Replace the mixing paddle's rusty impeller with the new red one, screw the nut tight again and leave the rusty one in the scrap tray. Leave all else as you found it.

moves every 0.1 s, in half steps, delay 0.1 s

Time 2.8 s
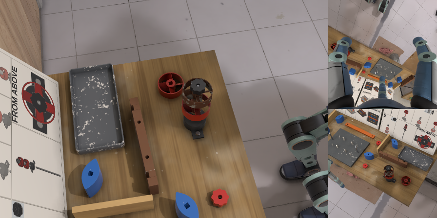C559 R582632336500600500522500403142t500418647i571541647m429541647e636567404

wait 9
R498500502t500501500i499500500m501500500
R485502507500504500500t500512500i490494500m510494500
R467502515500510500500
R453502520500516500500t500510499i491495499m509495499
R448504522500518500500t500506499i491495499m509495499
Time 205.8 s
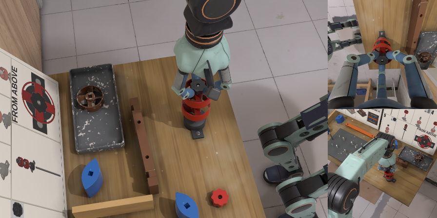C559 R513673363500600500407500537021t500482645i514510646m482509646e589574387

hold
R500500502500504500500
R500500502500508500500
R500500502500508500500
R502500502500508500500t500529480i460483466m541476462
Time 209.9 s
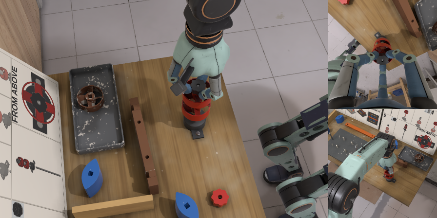C559 R513673363499600500446499584020t500482645i516509646m484511646e589574387

R502500502500516498500
R502500502500516498500
R502500502500514500500i457487467m539474462
R502500502500514500500
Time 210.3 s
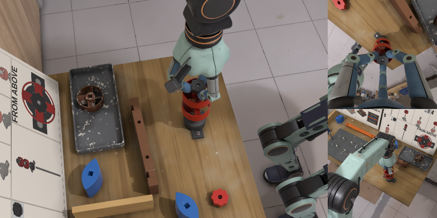C559 R513673363500600500456500590020t500482645i516508646m484511646e589574387

R502500502500516500500
R502500502500516498500
R502500502500516498500
R502500502500516500500t500527483i457488467m538473462
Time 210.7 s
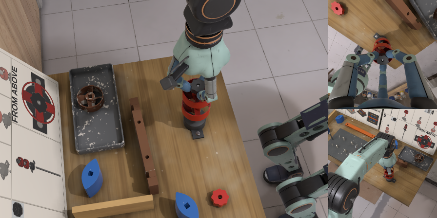C559 R513673363500600500465499594020t500483645i516508646m484511646e589574387

R502500502500516500500
R502500502498516500500
R502500502498516498500
R502500502500514498500
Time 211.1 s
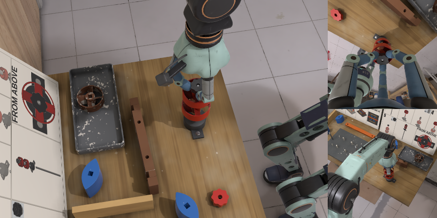C559 R513673364499600500476500597021t500482645i516508646m484511646e589574387

R502500502500512500500
R504500502500508500500
R504500502500506500500i457489467
R502500502500506498500
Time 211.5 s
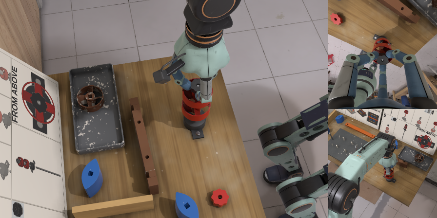C559 R513673364499600500482500598021t500482645i516508646m484511646e589574387

R502500502500506498500
R502500502500506500500
hold
hold
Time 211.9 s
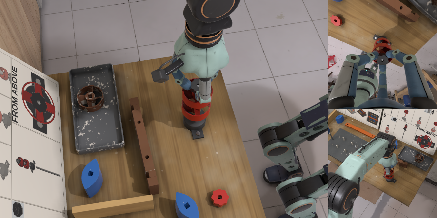C559 R513673364499600500485500599021t500482645i516508646m484511646e589574387

R502500502500510498500
R502500502500518498500i456490467m538472461
R502500502500520500500
R502498502500520500500
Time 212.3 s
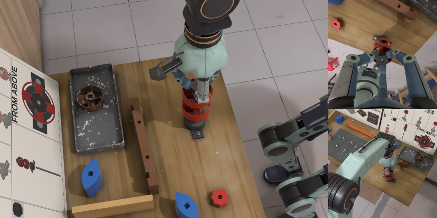C559 R513673364500600500492500600021t500482645i516509646m484511646e589574387

R502498502500522500500
R502500502500522500500
R502500502500520500500
R502498502498520500500
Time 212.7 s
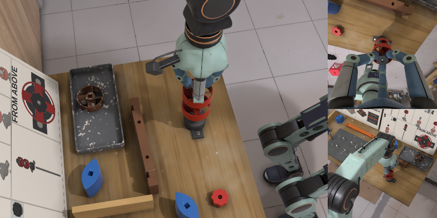C559 R513673364499600501507499600021t500482645i516509646m484510646e589574387

R504498502498520500500
R504498502500520498500
R504498500500520498500
R504498500500522500500
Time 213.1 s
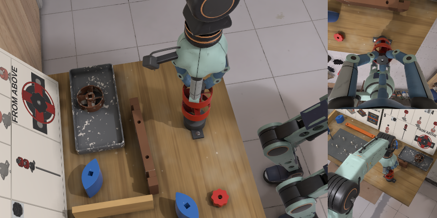C559 R513673364500600500520500598021t500482645i516509646m484511646e589574387

R504498500500522500500
R504498500500520500500
R504498500500520500500
R504500500500520500500
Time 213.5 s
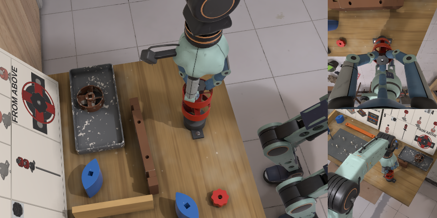C559 R513673364500600500533500594021t500482645i516509646m484511646e589574387

R502500500500522500500t500526484i456491467
R502500500498520500500
R504500500498516498500
R504500500500512498500
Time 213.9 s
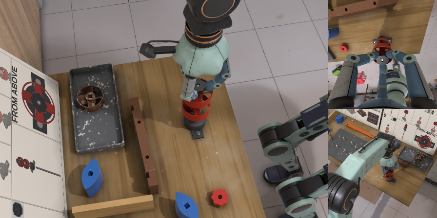C559 R513673364499600500545500589021t500482645i516509646m484511646e589574387

R504500500500510500500
R504500500500508500500
R504500500500508500500
R504500500500508500500
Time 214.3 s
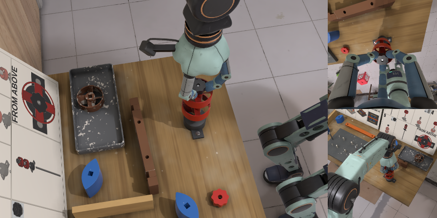C559 R513673364500600500550500587021t500482645i516509646m484511646e589574387

hold
hold
R500500500500500500500
hold
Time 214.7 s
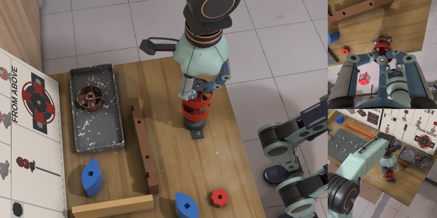C559 R513673364499600500552500586021t500482645i516509646m484511646e589574387

hold
R502500500
Rt500523487i461487471m535475468
Rt500510495i483494492m516487490
Rt500499500i500501500m500500501
Rt500498500i502502500m498501500
Rt500496500i502503500m496502500
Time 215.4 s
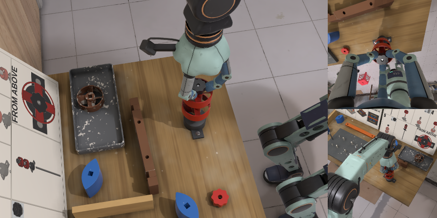C559 R513673364499600501551500586023t500480645i518508646m483511646e589574387

Rt500485501i512510500m486507500
Rt500477501i521515499m479511500
Rt500483501i517511500m484508500
Ri509505500
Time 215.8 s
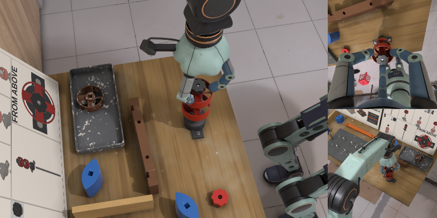C559 R513673364500600500552500586051t500465646i529517646m472517646e589574387

Rm497501500
hold
R500494500
R502488500500502500500
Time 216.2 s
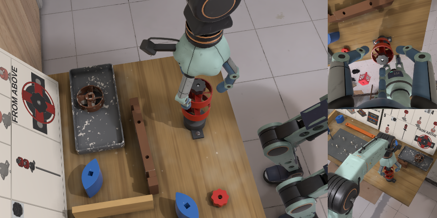C559 R513673364500600500552500586070t500457647i538522646m463521647e589574387

R502480498
R500470498
R502460500
R504450502
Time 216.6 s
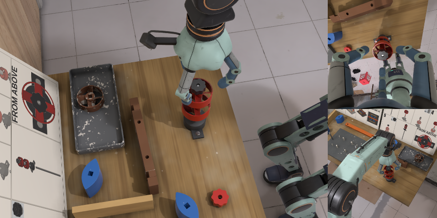C559 R513667364499600500552500585070t500457647i538522646m463521647e591574388

R508442499
R514438497
R518440497500502498500
R522444498
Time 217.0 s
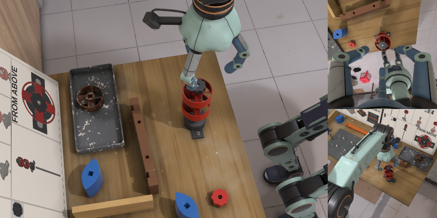C559 R516655363499600500553500585070t500457647i538522646m463521647e596571389

R528448498
R534452497
R540458497
R544466494
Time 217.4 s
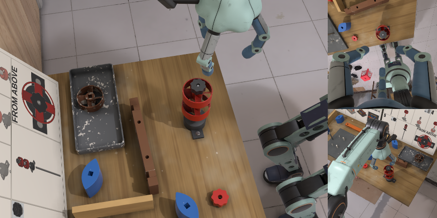C559 R522644363500600500553500585070t500457647i538522646m463521647e603569391

R546474494
R542482495
R538488497
R530492498
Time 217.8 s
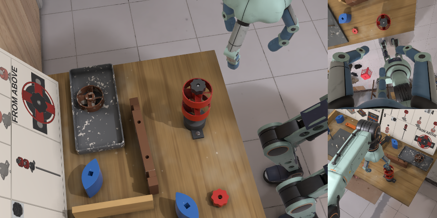C559 R532638362500600500553500585070t500457647i538522646m463521647e611567394

R518494499
R506498500
hold
hold
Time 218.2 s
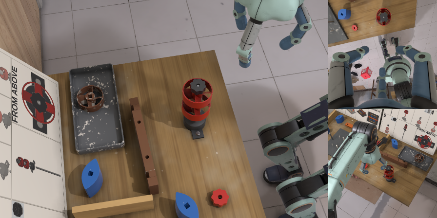C559 R535638362500600500553500585070t500457647i538522646m463521647e614567396

hold
hold
hold
hold
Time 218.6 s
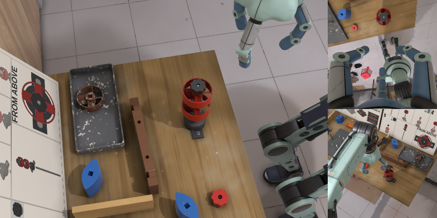C559 R535638362500600500553500585070t500457647i538522646m463521647e614567396

hold
hold
hold
hold
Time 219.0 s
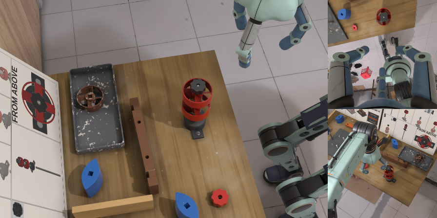C559 R535638362500600500553500585070t500457647i538522646m463521647e614567396

done
